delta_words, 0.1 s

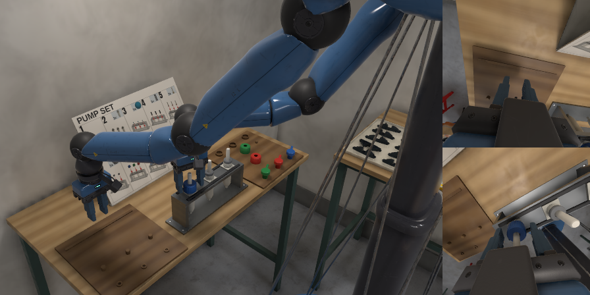R -73 777 975, 0 100 1, 86 0 51, 58. L -329 823 896, 0 100 0, 66 0 76, 30. Base. Camera 1710, 1 55 83, 100 -2 0

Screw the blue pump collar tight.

R right 1 ccw 15 L right 0 tipaway 0 B500500500
